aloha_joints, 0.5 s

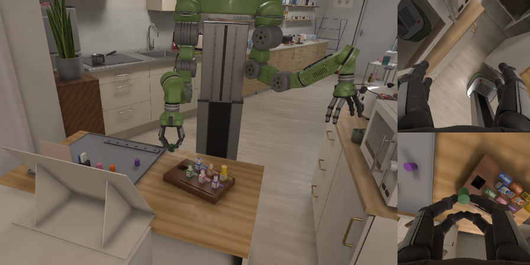R joints 2 -3 48 75 121 147 26, 535 -213 142, 14 0 -99, -5 100 -1, 17, tips 18 -16 147, 18 17 147, -18 6 144, -18 -6 144. L joints 45 -15 83 60 69 -158 140, 391 510 253, 15 15 -98, 46 -89 -6, 126, tips 18 74 147, 18 -74 147, -18 -74 147, -18 74 147. Torso joints 805. Base. Camera 1491 -75 672, -90 -3 -43, -5 100 4
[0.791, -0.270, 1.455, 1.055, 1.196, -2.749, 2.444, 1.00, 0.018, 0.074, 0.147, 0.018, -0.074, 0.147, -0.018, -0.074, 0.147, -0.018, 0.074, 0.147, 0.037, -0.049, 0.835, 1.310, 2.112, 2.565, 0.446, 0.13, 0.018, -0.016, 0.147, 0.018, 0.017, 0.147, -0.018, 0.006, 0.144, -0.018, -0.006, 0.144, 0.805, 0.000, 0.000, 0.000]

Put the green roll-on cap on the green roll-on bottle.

[0.793, -0.274, 1.460, 1.056, 1.199, -2.751, 2.445, 1.00, 0.018, 0.074, 0.147, 0.018, -0.074, 0.147, -0.018, -0.074, 0.147, -0.018, 0.074, 0.147, -0.108, 0.211, 0.664, 1.141, 2.308, 2.377, 0.346, 0.02, 0.018, -0.005, 0.143, 0.018, 0.001, 0.141, -0.018, 0.001, 0.141, -0.018, 0.000, 0.141, 0.805, 0.000, 0.000, 0.000]
